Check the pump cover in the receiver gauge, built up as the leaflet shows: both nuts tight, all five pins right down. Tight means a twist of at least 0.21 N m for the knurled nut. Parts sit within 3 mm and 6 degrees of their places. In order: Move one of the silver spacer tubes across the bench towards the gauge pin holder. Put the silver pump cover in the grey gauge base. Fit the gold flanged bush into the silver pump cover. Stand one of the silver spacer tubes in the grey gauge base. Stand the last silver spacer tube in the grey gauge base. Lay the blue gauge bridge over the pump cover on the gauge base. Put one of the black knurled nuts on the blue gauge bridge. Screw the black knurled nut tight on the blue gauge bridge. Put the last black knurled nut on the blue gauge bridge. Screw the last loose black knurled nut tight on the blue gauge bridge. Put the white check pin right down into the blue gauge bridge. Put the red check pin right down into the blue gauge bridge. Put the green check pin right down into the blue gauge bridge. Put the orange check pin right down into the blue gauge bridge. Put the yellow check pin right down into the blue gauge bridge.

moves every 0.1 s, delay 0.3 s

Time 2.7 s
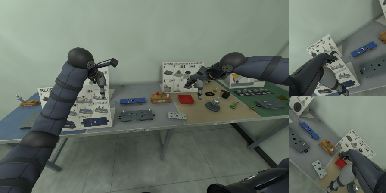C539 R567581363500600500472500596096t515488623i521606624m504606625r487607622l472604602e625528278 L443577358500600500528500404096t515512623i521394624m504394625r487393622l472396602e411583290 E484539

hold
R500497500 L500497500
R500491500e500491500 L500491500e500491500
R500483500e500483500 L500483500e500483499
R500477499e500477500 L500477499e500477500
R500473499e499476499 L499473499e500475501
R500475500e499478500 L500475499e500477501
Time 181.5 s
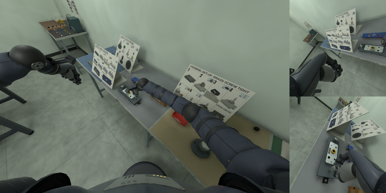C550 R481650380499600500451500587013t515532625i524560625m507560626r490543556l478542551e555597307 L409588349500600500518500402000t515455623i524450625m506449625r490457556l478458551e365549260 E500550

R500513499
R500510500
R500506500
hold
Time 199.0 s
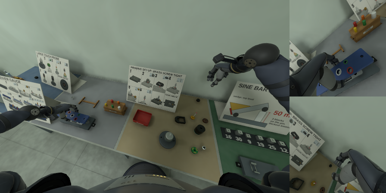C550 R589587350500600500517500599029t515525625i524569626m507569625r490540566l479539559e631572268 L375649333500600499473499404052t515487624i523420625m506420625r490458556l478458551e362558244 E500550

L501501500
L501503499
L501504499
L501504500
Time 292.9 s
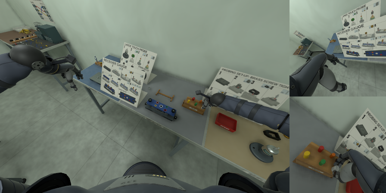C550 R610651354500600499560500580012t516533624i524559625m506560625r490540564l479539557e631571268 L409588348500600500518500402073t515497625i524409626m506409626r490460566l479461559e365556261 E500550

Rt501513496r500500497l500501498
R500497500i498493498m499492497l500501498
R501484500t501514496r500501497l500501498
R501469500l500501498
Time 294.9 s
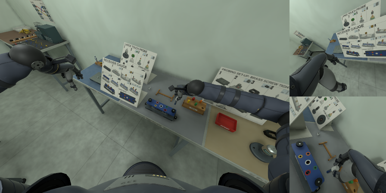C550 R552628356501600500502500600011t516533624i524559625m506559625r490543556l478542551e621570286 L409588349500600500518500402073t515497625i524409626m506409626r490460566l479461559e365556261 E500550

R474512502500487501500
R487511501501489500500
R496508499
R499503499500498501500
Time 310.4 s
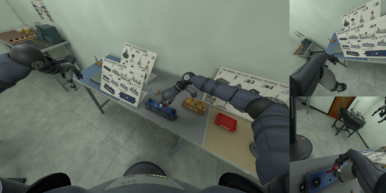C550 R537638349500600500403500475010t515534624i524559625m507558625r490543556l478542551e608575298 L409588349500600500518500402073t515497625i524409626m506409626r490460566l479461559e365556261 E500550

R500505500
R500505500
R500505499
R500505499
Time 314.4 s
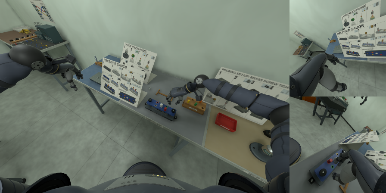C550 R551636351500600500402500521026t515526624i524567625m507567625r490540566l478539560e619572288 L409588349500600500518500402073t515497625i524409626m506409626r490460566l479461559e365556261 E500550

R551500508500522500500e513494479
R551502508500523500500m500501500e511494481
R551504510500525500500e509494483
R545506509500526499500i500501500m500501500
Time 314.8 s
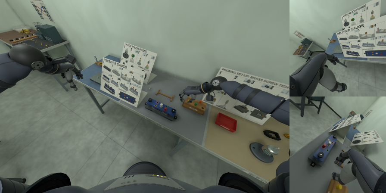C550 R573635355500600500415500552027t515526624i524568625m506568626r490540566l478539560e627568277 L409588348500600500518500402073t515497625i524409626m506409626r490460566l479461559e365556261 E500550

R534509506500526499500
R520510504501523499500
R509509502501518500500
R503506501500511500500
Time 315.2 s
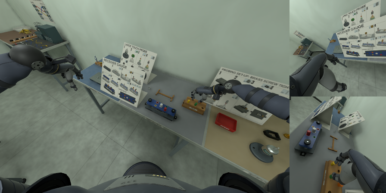C550 R593637359500600499440500580029t515525624i524569625m506569626r490540566l478539560e631565270 L409588349500600500518500402073t515497625i524409626m506409626r490460566l479461559e365556261 E500550

R501503501500505500500
hold
R499500500
hold
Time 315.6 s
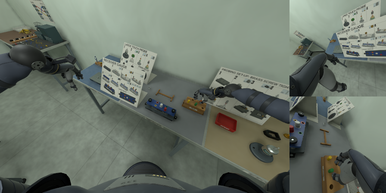C550 R598641360499600500460500592029t515525624i524569626m506569626r490540566l478539560e632565268 L409588349500600500518500402073t515497625i524409626m506409626r490460566l479461559e365556261 E500550

hold
hold
R501508500500500499500
R501516501
R500519501
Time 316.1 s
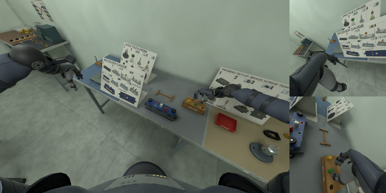C550 R597641360500600500460500592029t515525624i524569626m506569626r490540566l478539560e632565268 L409588349500600500518500402073t515497625i524409626m506409626r490460566l479461559e365556261 E500550

R501516501
R501513501
R500510500
R500506499
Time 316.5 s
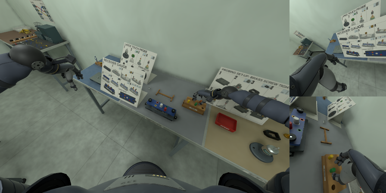C550 R598646361500600500460500592029t515525624i524569626m506569626r490540566l478539560e631567269 L409588349500600500518500402073t515497625i524409626m506409626r490460566l479461559e365556261 E500550

hold
hold
Rt500504500i500495500m500495500
Rt500505500
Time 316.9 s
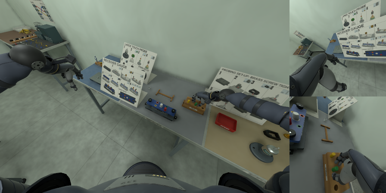C550 R598650361500600500460500592029t515525624i524569626m506569626r490540566l478539560e630569270 L409588349500600500518500402073t515497625i524409626m506409626r490460566l479461559e365556261 E500550

Ri500494500m500494500
Rt500504500i500494500m500494500
Rt500503500i500494500m500494500
Rt500503500i500494500m500494500
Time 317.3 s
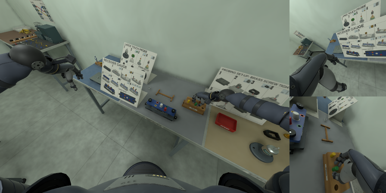C550 R598650361500600500460500592021t515529624i524565626m506565626r490540566l478539560e630569270 L409588349500600500518500402073t515497625i524409626m506409626r490460566l479461559e365556261 E500550

Rt500504500i500494500m500494500
Rt500502500i500494499m500497499
Rt500501500i499496500
Rt501508498i499497499m500496498r500500499l501500499
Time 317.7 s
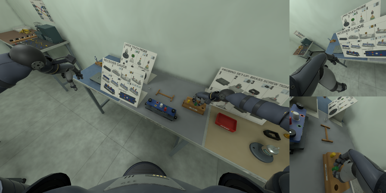C550 R598650361500600500460500592011t515532624i524558626m506558626r490540566l478539560e630569270 L409588349500600500518500402073t515497625i524409626m506409626r490460566l479461559e365556261 E500550

Rt502515495i498495497m500493497r500500497l501500497
hold
Rt501514495i498493497m500492497r500500497l501500497
R500497500t500513496r500500497l501500497
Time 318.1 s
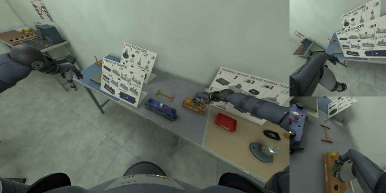C550 R598650361500600500460500592009t515532625i524555626m506557625r490540565l479539559e630569270 L409588349500600500518500402073t515497625i524409626m506409626r490460566l479461559e365556261 E500550

R499484500m499492497
R499469499r500500497l500500498
R497457498500499500500r500500497l500500498e506483493
R492453497e505483494
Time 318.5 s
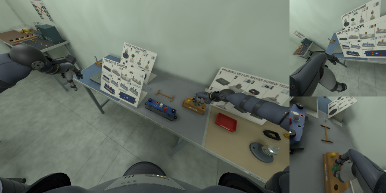C550 R598649361500600500460500592008t516533624i524556625m507556626r490540561l480539555e630569270 L409588348500600500518500402073t515497625i524409626m506409626r490460566l479461559e365556261 E500550

R475464497499498500500i499493498m500493497r500501498l500501498e502488499
R458479497499497500500
R447490497500497500500t501515496r500501498
R446495497500498500500t501516495i498492497m500492496r499501499l500501499
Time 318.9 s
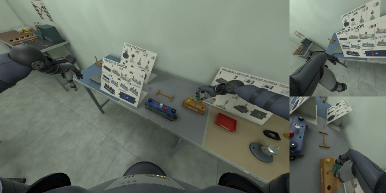C550 R595632360501600500459500591007t515533624i524555625m506556626r490540558l479539553e633563267 L409588349500600500518500402073t515497625i524409626m506409626r490460566l479461559e365556261 E500550

R447499496500498500500t501517495r499501499
R448500495500498500500t501517494m499491496r499501499l500501499
R448502496500498501500r500502499
R449505497500498501500e482508527
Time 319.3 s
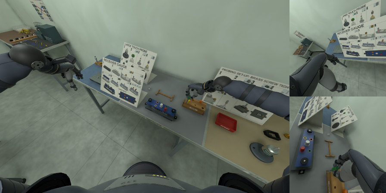C550 R573628358501600500456500590007t515534624i524555626m507556626r490541557l479541552e631562272 L409588348500600500518500402073t515497625i524409626m506409626r490460566l479461559e365556261 E500550

R454508497500498500500
R461510498500498500500t501513496i498493498m500493497
R474512498500498500500
R486511499500498500500
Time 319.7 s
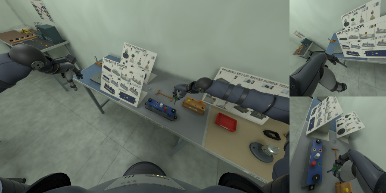C550 R551629357500600500453500588007t515534624i524555626m506556626r490543556l478541551e624566283 L409588349500600500518500402073t515497625i524409626m506409626r490460566l479461559e365556261 E500550

R495508499t500513496
R499503499
hold
hold
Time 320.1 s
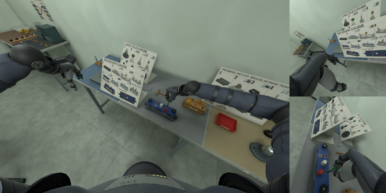C550 R542634356501600500451501587007t515534624i524555626m506556626r490543556l478541551e619570289 L409588348500600500518500402073t515497625i524409626m506409626r490460566l479461559e365556261 E500550

hold
R500500500501500501500
R501501500502500502500
R501502499502500502500
R501502498502500502500
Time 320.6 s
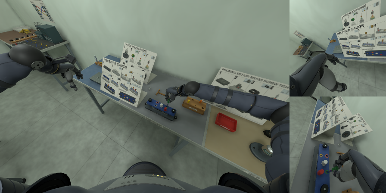C550 R541634356500600500451500587007t515534624i524555626m506556626r490543556l478541551e618570289 L409588349500600500518500402073t515497625i524409626m506409626r490460566l479461559e365556261 E500550

R500501499
hold
hold
hold
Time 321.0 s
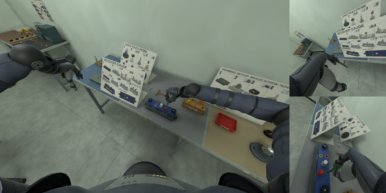C550 R542635356498600503451496587007t515534624i524555626m506556626r490543556l478541551e619571288 L409588349500600500518500402073t515497625i524409626m506409626r490460566l479461559e365556261 E500550

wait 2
R500501500
R499501500
R499502500
hold
R500502499
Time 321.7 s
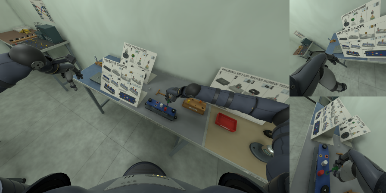C550 R541635356497600503451496587007t515534624i524555626m506556626r490543556l478541551e619572288 L409588349500600500518500402073t515497625i524409626m506409626r490460566l479461559e365556261 E500550

R500503499
R500503500
R500504500
R501505500
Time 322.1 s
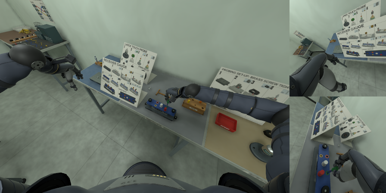C550 R541636356497600503451496587007t515534624i524555626m506556626r490543556l478541551e619572288 L409588348500600500518500402073t515497625i524409626m506409626r490460566l479461559e365556261 E500550

R501505500
R501505500
R500505500
R500505499
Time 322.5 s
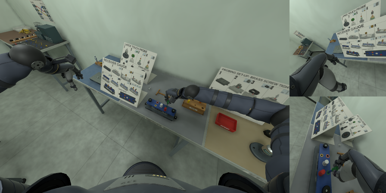C550 R541638356497600503451496587007t515534624i524555626m506556626r490543556l478541551e619573288 L409588348500600500518500402073t515497625i524409626m506409626r490460566l479461559e365556261 E500550

R500505499
R500506500
R500506500
R500506500
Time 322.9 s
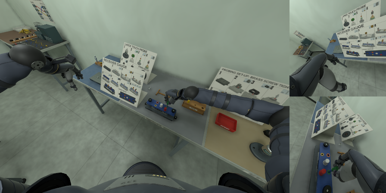C550 R541640356497600503451496587007t515534624i524555626m506556626r490543556l478541551e619574288 L409588349500600500518500402073t515497625i524409626m506409626r490460566l479461559e365556261 E500550

R500505500
R500505500
R500505500
R499505500
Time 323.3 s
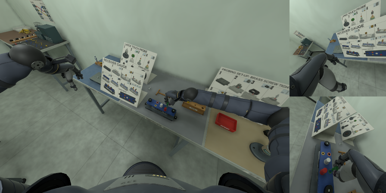C550 R541643356497600503451496587007t515534624i524555626m506556626r490543556l478541551e618575287 L409588349500600500518500402073t515497625i524409626m506409626r490460566l479461559e365556261 E500550

R499505500
R500506499
R500506499
R500505500
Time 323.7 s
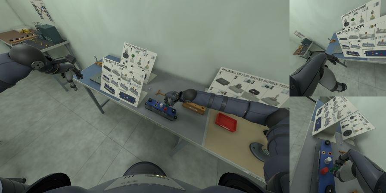C550 R541645356497600503451496587007t515534624i524555626m506556626r490543556l478541551e618576288 L409588349500600500518500402073t515497625i524409626m506409626r490460566l479461559e365556261 E500550

R500505500
R500506500e499500501
R500505500e499500501
Re500499501
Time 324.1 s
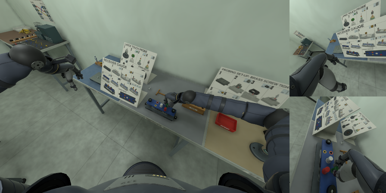C550 R541648356497600503451496587007t515534624i524555626m506556626r490543556l478541551e617578288 L409588349500600500518500402073t515497625i524409626m506409626r490460566l479461559e365556261 E500550

hold
hold
hold
R500500500
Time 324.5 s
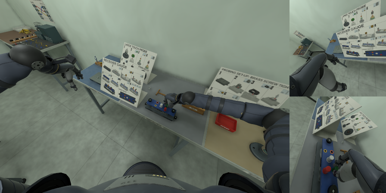C550 R541649356498600503451496587007t515534624i524555626m506556626r490543556l478541551e617577288 L409588348500600500518500402073t515497625i524409626m506409626r490460566l479461559e365556261 E500550

R500502500
R500503500
R500503500t501514495i499493497
R500504500t501516495i498492497m499492496
Rt501518494m499491496
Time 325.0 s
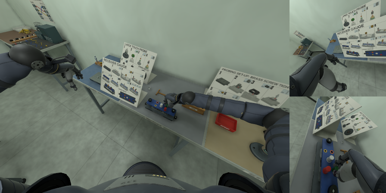C550 R541649356497600503451496587007t515534624i524555626m506556626r490543556l478541551e617577288 L409588349500600500518500402073t515497625i524409626m506409626r490460566l479461559e365556261 E500550

Rt501519494i498492497
R500500500t502519493i498491496
hold
R500501501
hold
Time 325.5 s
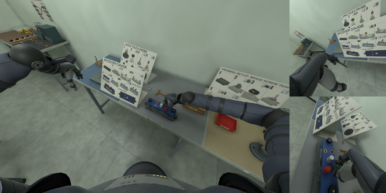C550 R541649356497600503451496587006t514534624i524555626m505556626r490543556l478541551e617578288 L409588349500600500518500402073t515497625i524409626m506409626r490460566l479461559e365556262 E500550

hold
hold
Rt501511497i499495498m500494497
Rt500502500i500499500m500499500
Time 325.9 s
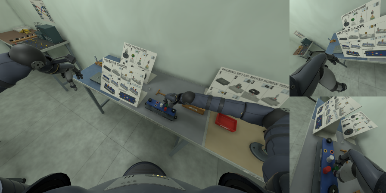C550 R541649356497600503451496587006t515534624i524555625m505556626r490543556l478541551e617578288 L409588349500600500518500402073t515497625i524409626m506409626r490460566l479461559e365556261 E500550

Rt500499500i500501500m500501500
Rt500498500i500503500m500503500
Rt500497500i500504500m500504500
Rt500495500i500509500m500509500r500499501l500499501
Rt500494500i500508500r500500503l501498503
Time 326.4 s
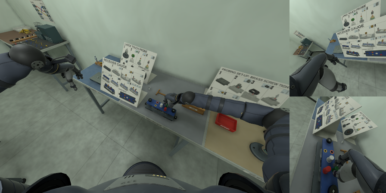C550 R541649356497600503451496587009t514532625i524555626m505556626r490543556l478541551e617578288 L409588349500600500518500402073t515497625i524409626m506409626r490460566l479461559e365556261 E500550

Rt501497500i499506500r500499505l500498505
Rt501501500m501501500r500497505
Rm501500499r500498505l500500502
R500494499r500499504l501500502
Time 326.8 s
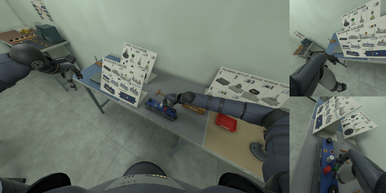C550 R541649356497600503451496587022t514527624i524563626m505565626r490543557l478540552e617578288 L409588348500600500518500402073t515497625i524409626m506409626r490460566l479461559e365556261 E500550

R500479499
R507468501t500499500i500501500m500501500r500500502l500500502
R523471504500502499500r500500502l500500502
R538480506499503499500
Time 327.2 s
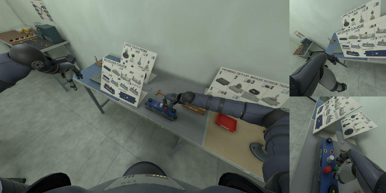C550 R541649355497600503451496587023t515528624i523566626m506566625r490540563l478539556e617577288 L409588348500600500518500402073t515497625i524409626m506409626r490460566l479461559e365556261 E500550

R548489508499503500500t500499500
R553495508499502500500i500501500m500501500l500500501
R555498507499502500500
R555498507t500499500m500501500e512488482
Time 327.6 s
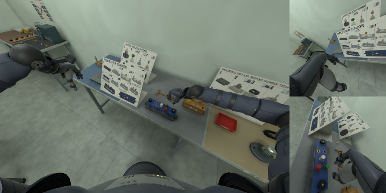C550 R552637358498600502453497588025t515527625i523567626m506566625r490540566l479539559e624569282 L409588349501600500518500402073t515497625i524409626m506409626r490460566l479461559e365556261 E500550

R554498508500502499500e510489484
R553499508500502499500t500499500i500501500m500501500e507493488
R553501508
R552502508499502500500t500499500m500501500
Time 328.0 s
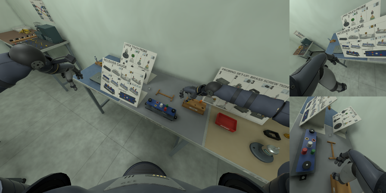C550 R576636361498600502455498589026t515526624i523568626m506567625r490540566l478539560e630565274 L409588349500600500518500402073t515497625i524409626m506409626r490460566l479461559e365556261 E500550

R548504507
R540507506500502499500t500499500i500501500m500501500
R529511504500502499500
R517511503499502499500
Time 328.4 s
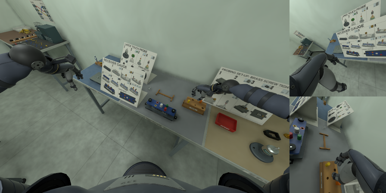C550 R595636364499600501458499591028t515526624i524568626m506568625r490540566l478539560e631564271 L409588349500600500518500402073t515497625i524409626m506409626r490460566l479461559e365556261 E500550

R507507501
hold
hold
hold
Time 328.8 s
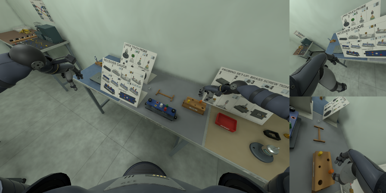C550 R609640366499600500460500592029t515525624i524569626m506569625r490540566l478539560e631566271 L409588349500600500518500402073t515497625i524409626m506409626r490460566l479461559e365556261 E500550

hold
R501508501
R501516502
R501519502
R501516501
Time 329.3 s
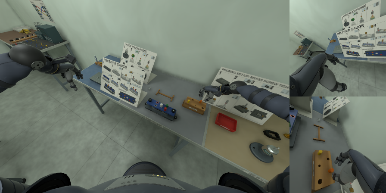C550 R609640366500600500460500592029t515525624i524569626m506569625r490540566l478539560e631566271 L409588349500600500518500402073t515497625i524409626m506409626r490460566l479461559e365556261 E500550

R501513501
R501511500
R501506500
hold
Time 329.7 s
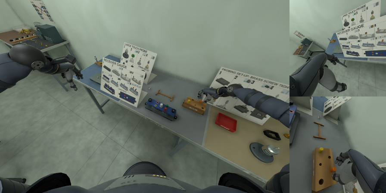C550 R609647367500600500460500592029t515525624i524569626m506569625r490540566l478539560e629569273 L409588348500600500518500402073t515497625i524409626m506409626r490460566l479461559e365556261 E500550

hold
R499500500t500505500i500495500m500496500
Ri500494500m500495500
R500500500t500505500i500494500m500495500
Rt500505500i500494500m500495500
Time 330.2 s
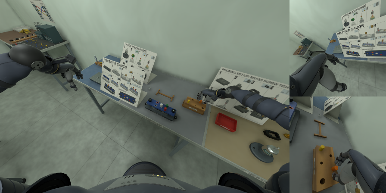C550 R610650367500600500460500592029t515525624i524569626m506569625r490540566l478539560e628571273 L409588349500600500518500402073t515497625i524409626m506409626r490460566l479461559e365556261 E500550

Rt500504500i500494500m500495500
Rt500504500i500494500m500495500
Rt500505500i500493500m500495500
Rt500500499i500499499m500495500
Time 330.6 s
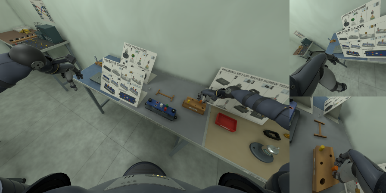C550 R610650367500600500460500592017t515531624i524562626m506563625r490540566l478539560e628571273 L409588349500600500518500402073t515497625i524409626m506409626r490460566l479461559e365556261 E500550

Rm500495500
Rm500495500
Rt501509498i499493499m500499499r500500499l501500499
Rt501516496i499490498m500497497r500500497l501500497
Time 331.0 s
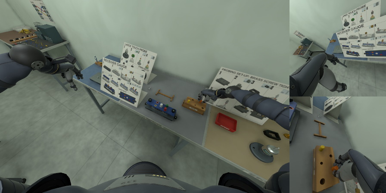C550 R610650367500600500460500592010t514532625i524558626m506557626r490540566l478539560e629571274 L409588349500600500518500402073t515497625i524409626m506409626r490460566l479461559e365556261 E500550

Ri499492498
R500497500t502515496i498491497m499495497r500500497l501500497
R500484501i497490497r500500497l501500498e503490498
R499468501i497490496r500500497l500500498e506483495
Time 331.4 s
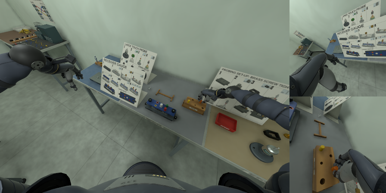C550 R610650367500600500460500592008t514533624i524557626m506555625r490540565l479539558e628571273 L409588349500600500518500402073t515497625i524409626m506409626r490460566l479461559e365556261 E500550

R496457500501503500500t503514495i497488495r500500497l500500498
R488455499500505500500t504515495r500500497l500500498
R471466499500507500500t504516494l500501498
R454481499500509500500t504518494i497487495m500495498r500501497l500501498
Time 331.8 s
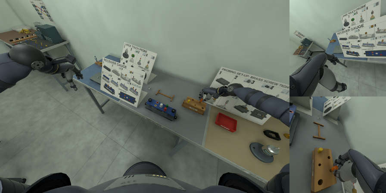C550 R609644367500600500461500592006t514535624i525557626m506555624r490540561l479539555e630567272 L409588348500600500518500402073t515497625i524409626m506409626r490460566l479461559e365556261 E500550

R445492500500508500500
R444495500500506500500i496486495l500501499
R444498499499505500500t505517494r499501499l500501499e489502521
R445500498499505501500e487503523
